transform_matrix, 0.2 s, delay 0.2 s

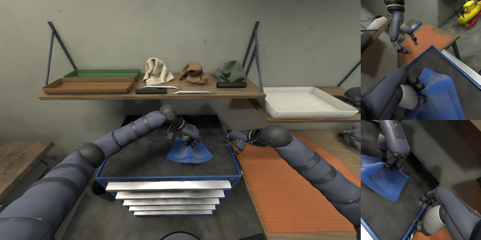R 472 -243 1062, 0 -1 -100, 96 30 0, 37, tips 15 21 124, 21 73 126, 4 73 125, -13 73 122, -28 75 109. L 508 -52 1033, 0 1 -100, 0 100 1, 5, tips 15 -33 125, 22 -52 126, 4 -53 126, -13 -47 122, -28 -50 110. Base. Head 0 41. Camera 135 0 1534, 75 0 -66, 0 -100 0
right matrix: -0.295 0.955 0.002 0.472 0.955 0.295 -0.006 -0.243 -0.007 0.000 -1.000 1.062; gripper: 0.037; thumb: 0.015 0.021 0.124; index: 0.021 0.073 0.126; middle: 0.004 0.073 0.125; ring: -0.013 0.073 0.122; little: -0.028 0.075 0.109
left matrix: -1.000 0.002 0.004 0.508 0.002 1.000 0.006 -0.052 -0.004 0.006 -1.000 1.033; gripper: 0.005; thumb: 0.015 -0.033 0.125; index: 0.022 -0.052 0.126; middle: 0.004 -0.053 0.126; ring: -0.013 -0.047 0.122; little: -0.028 -0.050 0.110
base: 0.000 0.000 0.000
head: 0.001 0.722

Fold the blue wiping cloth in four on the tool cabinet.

right matrix: -0.295 0.955 0.002 0.472 0.955 0.295 -0.007 -0.243 -0.007 0.000 -1.000 1.062; thumb: 0.015 0.020 0.124; index: 0.021 0.073 0.125
left matrix: -1.000 0.002 0.000 0.479 0.002 1.000 0.007 -0.026 0.000 0.007 -1.000 1.080; gripper: 0.000; thumb: 0.018 -0.059 0.115; index: 0.020 -0.036 0.119; middle: 0.004 -0.045 0.123; little: -0.028 -0.049 0.110
